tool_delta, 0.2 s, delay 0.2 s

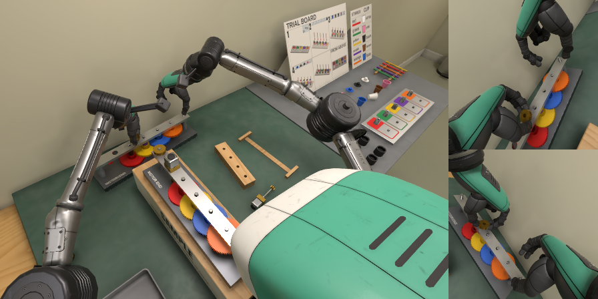R -109 490 586, 0 100 0, -91 0 41, 46, tips 15 16 124, 24 77 125, 7 77 125, -10 41 65, -22 39 59. L -211 522 489, 0 100 0, 27 0 -96, 19, tips 15 -30 124, 24 -64 125, 6 -65 125, -10 -43 56, -22 -42 51. Base. Camera 621, 6 75 66, 100 -8 0

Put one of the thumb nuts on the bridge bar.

R500500500500500500501t500500500i500500500m500500500r500500500l500500500 L500500503500500500485t502484495i499508498m500509497r500500500l500500500 B500500500
